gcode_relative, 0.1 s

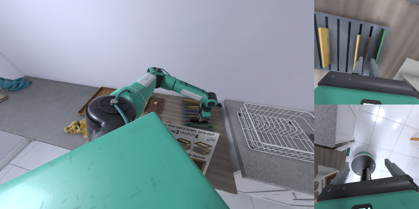R 430 -332 292, 0 0 -100, -34 -94 0, 110. L 619 278 77, 0 0 -100, -62 -79 0, 24. Base. Head 58 48. Camera 98 66 750, 35 57 -75, 85 -53 0

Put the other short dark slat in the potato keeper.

T2 G91 G1 X-0.4 Y0.3 Z-0.7
